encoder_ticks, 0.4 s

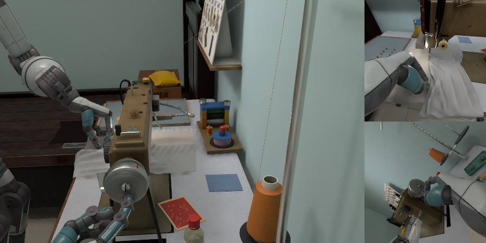R joints 21 19 38 61 101 -96 -5, 563 -465 125, -1 100 9, 100 1 2, 0, tips 44 96 117, 44 128 152, 7 50 81. L joints 12 31 -50 122 -12 -71 101, 453 7 19, 18 -46 -87, -87 -49 8, 0, tips 22 -46 153, 25 -68 154, 9 -54 91. Torso joints 557. Base. Camera 752 -983 547, -3 91 -41, 100 3 -2
2292,2263,2480,2744,3196,953,1989,0,44,96,117,44,128,152,7,50,81,2179,2400,1477,3431,1913,1237,3198,0,22,-46,153,25,-68,154,9,-54,91,557,0,0,2048

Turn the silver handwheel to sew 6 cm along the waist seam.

2266,2262,2470,2878,3203,936,2096,1,44,95,117,34,120,154,7,50,81,2177,2402,1478,3430,1914,1241,3200,0,21,-46,153,24,-70,155,9,-54,91,557,0,0,2049
